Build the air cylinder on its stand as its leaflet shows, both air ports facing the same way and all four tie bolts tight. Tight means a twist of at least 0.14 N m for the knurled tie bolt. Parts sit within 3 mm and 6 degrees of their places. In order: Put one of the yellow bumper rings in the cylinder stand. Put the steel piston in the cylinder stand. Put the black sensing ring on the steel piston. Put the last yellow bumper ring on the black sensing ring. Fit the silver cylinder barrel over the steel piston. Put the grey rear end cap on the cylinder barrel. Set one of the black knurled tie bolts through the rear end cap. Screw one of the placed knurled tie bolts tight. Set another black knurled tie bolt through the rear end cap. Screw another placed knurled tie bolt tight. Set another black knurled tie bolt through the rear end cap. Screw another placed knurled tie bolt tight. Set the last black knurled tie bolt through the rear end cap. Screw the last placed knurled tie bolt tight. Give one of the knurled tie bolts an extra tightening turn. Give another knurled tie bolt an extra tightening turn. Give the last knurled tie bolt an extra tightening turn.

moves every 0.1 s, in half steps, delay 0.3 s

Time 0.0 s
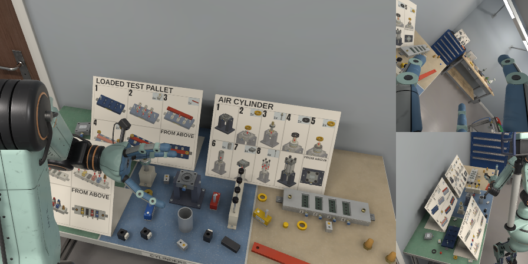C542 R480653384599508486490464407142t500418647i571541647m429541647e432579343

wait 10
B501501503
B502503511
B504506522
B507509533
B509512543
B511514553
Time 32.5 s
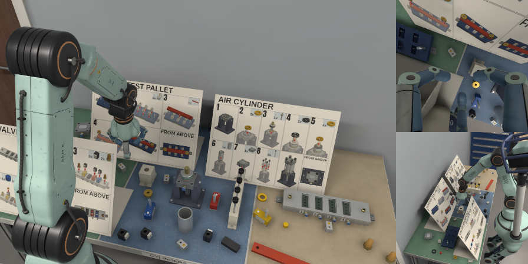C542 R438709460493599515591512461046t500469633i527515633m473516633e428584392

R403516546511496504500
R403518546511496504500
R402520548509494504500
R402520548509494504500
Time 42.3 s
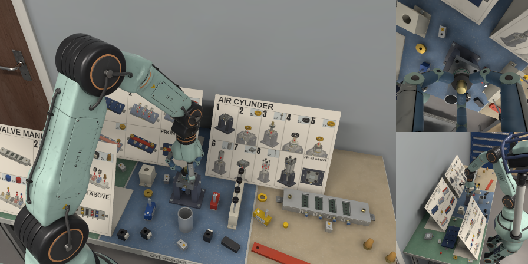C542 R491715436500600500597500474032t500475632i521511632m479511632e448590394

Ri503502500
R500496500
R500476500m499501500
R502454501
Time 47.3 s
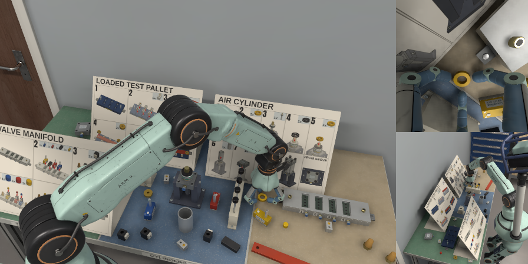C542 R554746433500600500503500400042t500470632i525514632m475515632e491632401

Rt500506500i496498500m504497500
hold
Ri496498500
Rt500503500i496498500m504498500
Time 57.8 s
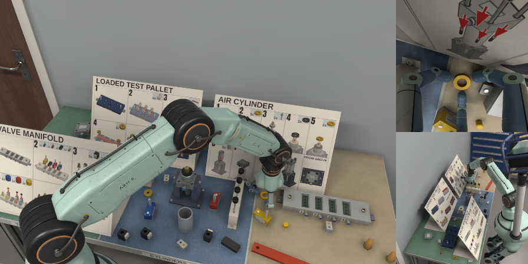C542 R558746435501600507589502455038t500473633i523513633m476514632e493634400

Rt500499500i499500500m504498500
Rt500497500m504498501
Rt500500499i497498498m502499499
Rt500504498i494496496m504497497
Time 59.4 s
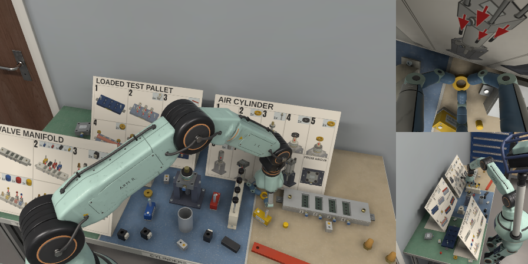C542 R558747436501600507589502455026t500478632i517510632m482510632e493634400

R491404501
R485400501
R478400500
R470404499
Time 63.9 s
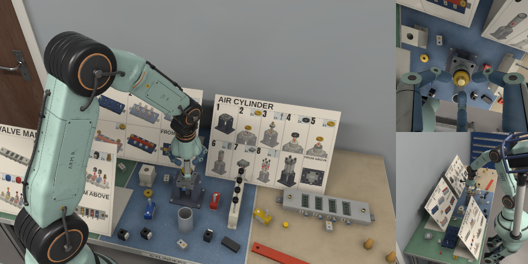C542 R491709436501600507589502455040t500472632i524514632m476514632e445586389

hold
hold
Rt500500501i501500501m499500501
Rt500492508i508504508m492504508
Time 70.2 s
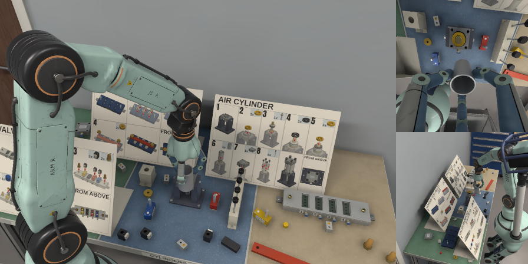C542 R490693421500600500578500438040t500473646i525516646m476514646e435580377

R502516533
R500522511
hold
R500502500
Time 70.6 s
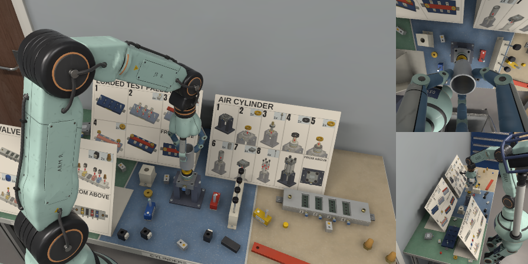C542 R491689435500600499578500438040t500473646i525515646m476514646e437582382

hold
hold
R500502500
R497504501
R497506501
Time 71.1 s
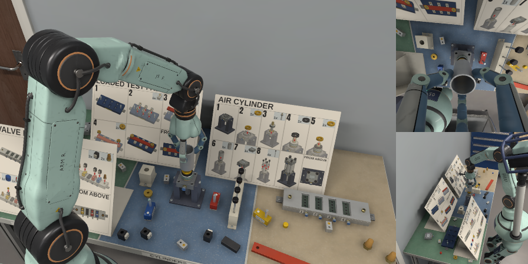C542 R491691436500600500578500438040t500473646i525515646m476514646e439583384

R499508502
R500510500
R500510500
R500510500
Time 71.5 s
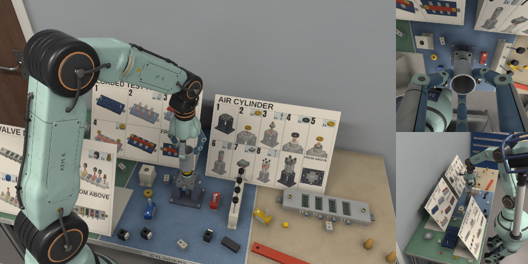C542 R490692436500600500578500438040t500473646i525515646m476514646e439583384

R500510500
R500510500
R500510500
R500510500
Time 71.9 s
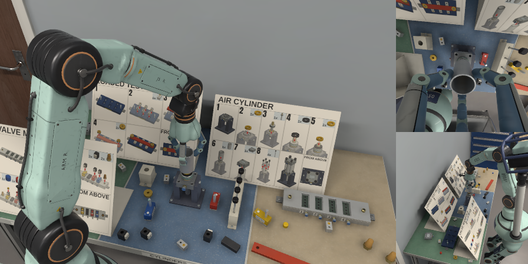C542 R490695436500600500578500438040t500473646i525515646m476514646e440583385

R500510500
R500510500
R500510500
R500510500
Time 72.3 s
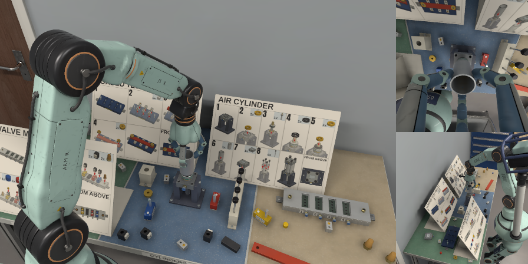C542 R490697436500600500578500438040t500473646i525515646m476514646e441584386

R500510500
R500510500
R500510500
R500510500
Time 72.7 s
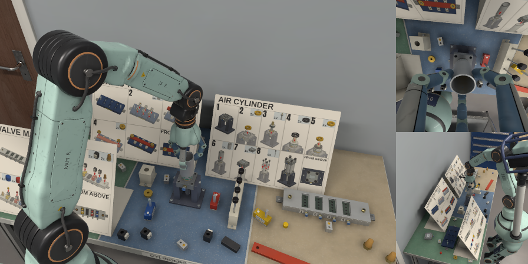C542 R490700436500600500578500438040t500473646i525515646m476514646e442584387

R500510500
R500510500
R500510500i482485491
R500510500
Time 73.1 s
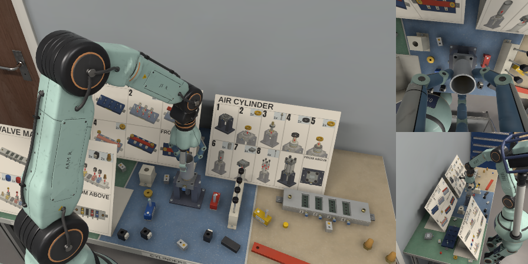C542 R491702436500600500578500438040t500473646i525515646m476514646e443585388

R500510500
R498510499
R498510499
R500508500
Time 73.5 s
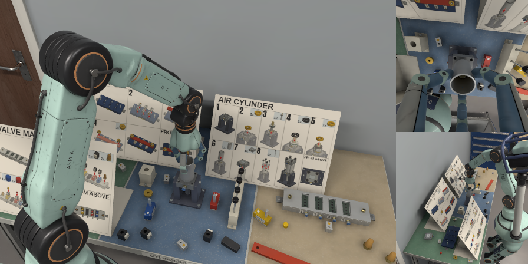C542 R491704436500600500578500438040t500473646i526514646m477514646e443586389

R500500500
hold
hold
hold
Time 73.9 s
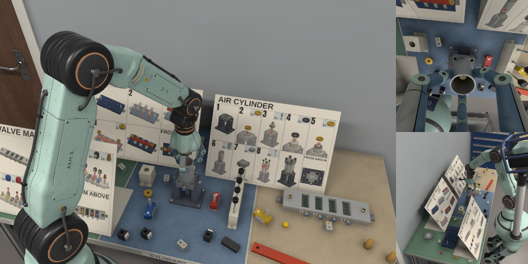C542 R490705436500600500578500438039t500473646i526514646m477514646e444586389

R502500501
hold
Rt500511496i487491495m511492495
Rt500503499i497498499m503498499
Rt500499500i501501500m499501500
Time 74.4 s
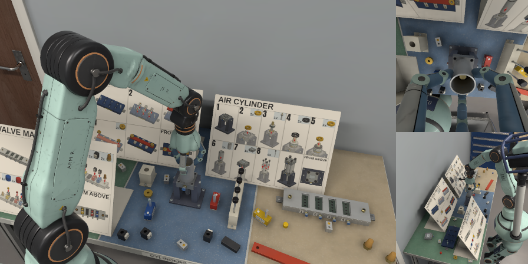C542 R490705436500600500578500438040t500473646i526514646m477514646e444586389

R500500500500498500500t500497500i503502500m497502500
R500492500t500493500i505503500m495503500
R500470500t500492499i506503500m494504500
R490452503t500491500i507504501m492504501
R458458514504494501500t500483500i515509501m484509501
R427474528508488501500i512507500
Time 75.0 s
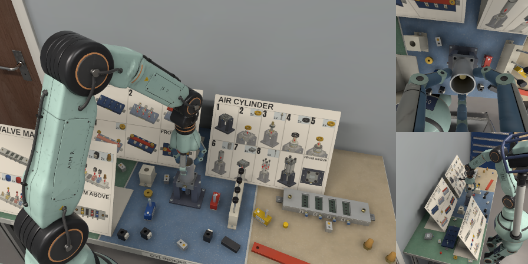C542 R490705436500600500579500439047t500469647i528516646m474515646e444586389

R409490536510486502500t500490500
R405500536510486502500
R402506537510486502500
R401510539510486502500
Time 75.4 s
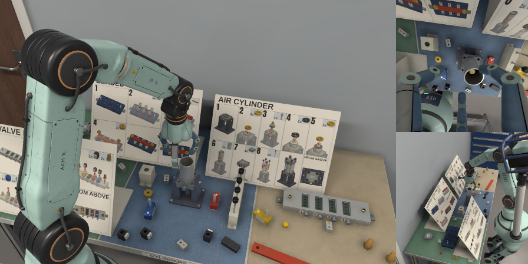C542 R482696439500600503582502442078t500452647i541524647m460523647e437582384

R403512542509486504500
R404512543509486504500
R404514543512486502500
R404516543512488502500
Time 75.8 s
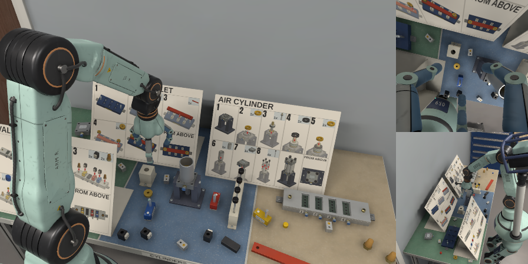C542 R460697448499599510587506451086t500449647i544525646m456525647e430580381

R406518545510488502500
R407518546511486500500
R407518548513486501500
R409518549513486501500
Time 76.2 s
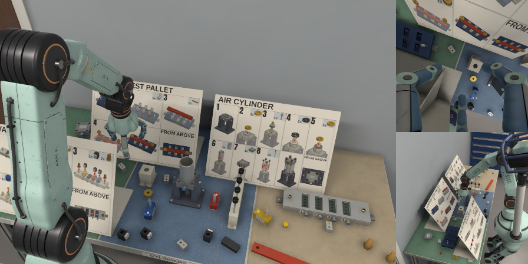C542 R439700457496598517592510461086t500449647i544525646m456526647e426580383

R412520552511486500500
R411522554511486500500
R412524556513486501500
R414524557513486501500
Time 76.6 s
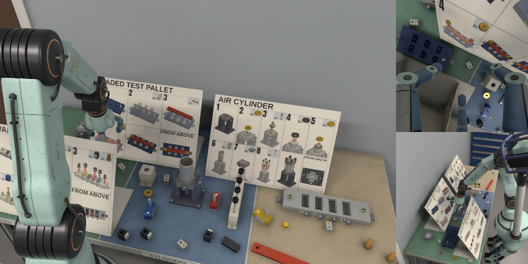C542 R419704467495597525595512472086t500449647i544525646m456526647e422583389

R416526562511488498500
R421528566511488498500
R427530573511486498500
R436530578513486499500
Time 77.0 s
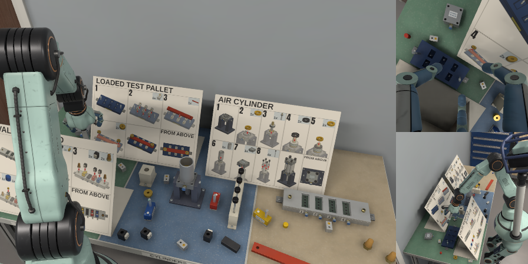C542 R399709479493595531598513483086t500449647i544525646m456526647e416587399

R451534584513488499500
R471534587511488498500
R495530580510488497500
R512522564510492497500
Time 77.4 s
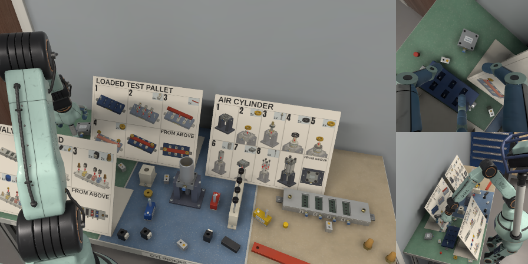C542 R383714494492592538599512494086t500449647i544525646m456526647e408596412

R518514541507496498500
R517508524504496500500
R509504510
R503502503
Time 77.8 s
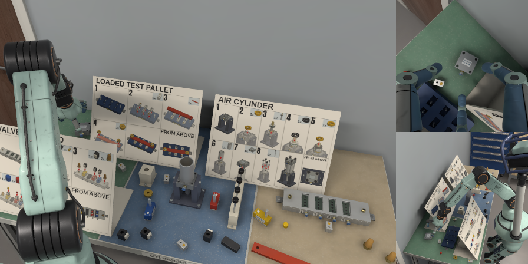C542 R379721511490589544599510502086t500449647i544525646m456526647e406606422

hold
hold
R502506507493500497500
R501514515484500496500
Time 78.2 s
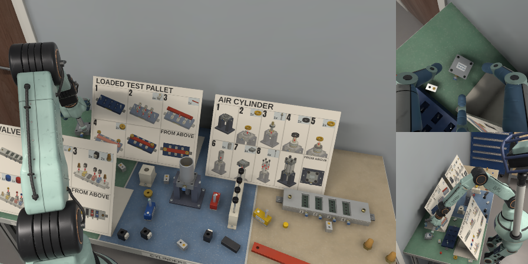C542 R382722514490589545599510504086t500449647i544525646m456526647e407608424

R500522522476498495500
R500528523471498493500
R500530523469498492500
R498530523469498492500
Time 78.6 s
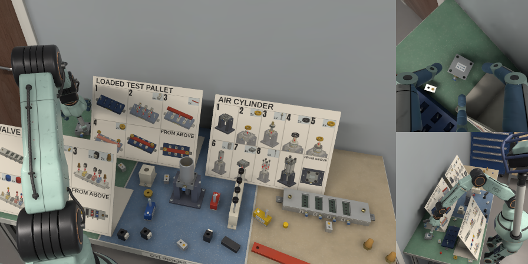C542 R382725517492593535600507504086t500449647i544525646m456526647e406613428

R499532519469498492500
R499532515472498494500
R499532508478498496500
R501532503486500497500
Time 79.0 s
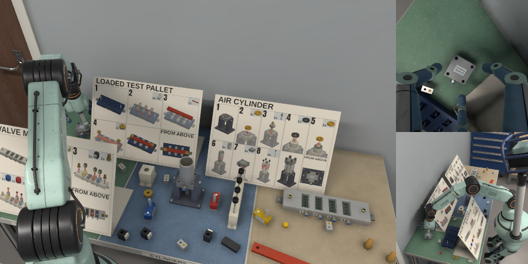C542 R382731521497599515600503504086t500449647i544525646m456526647e404626436

R500530500
R500526500498500499500
R500514500
hold
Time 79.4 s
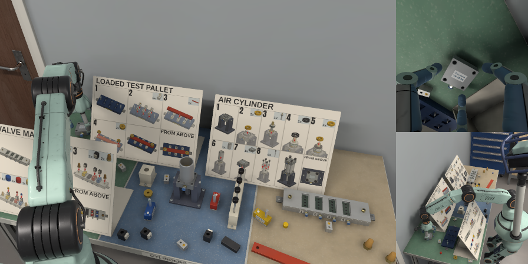C542 R382738522500600500600500504086t500449647i544525646m456526647e401642443

hold
Rt500505500i495497500m504498500
hold
Rt500505500m504498500
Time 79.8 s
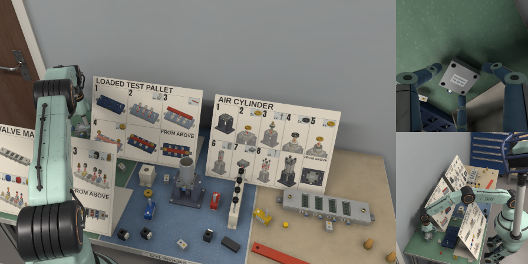C542 R382740522500600500600500505086t500449647i544525646m456526647e401645443

Rt500505500i496498500m504497500
Rt500505500i496498500m504497500
Rt500505500i496498500m504497500
Rt500505500i496498500m505498500
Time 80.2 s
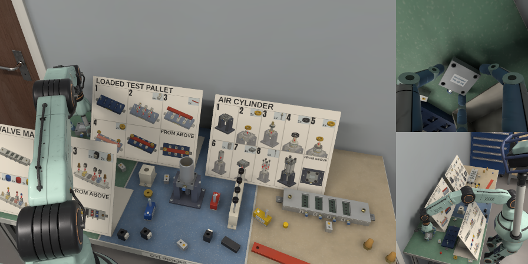C542 R382740522500600500600500505076t500454647i540523646m459524647e401645443

Rt500499500i496498500m505498500
Rt500499500i501500500m505497500
Rt500503499i497498499m503498499
Rt500508499i493496499m507496498
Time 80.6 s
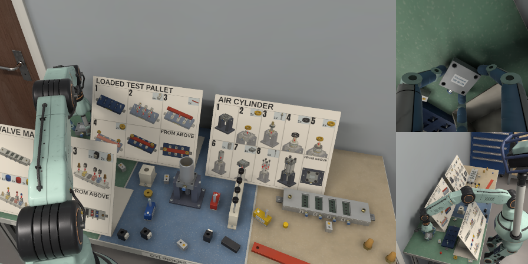C542 R382740522500600500600500505067t500459647i536521646m464521647e401645443

Rt500511498i488494498m512494497
R498496499i488494498m512494497
R493474491
R486448480500502500500i488494497
R485428462500504500500m512495497
R487418444500504500500i488495497
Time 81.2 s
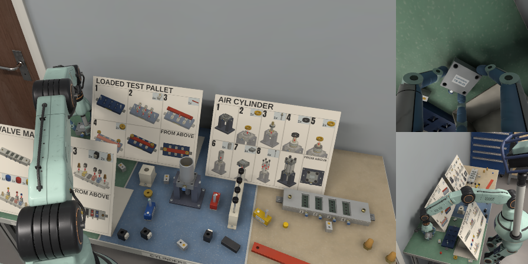C542 R381740521500600500600500505062t500462646i535519646m466519646e401645443

R498416433500506500500
R514422430500506500500
R531430430498504499500
R544434429497504501500
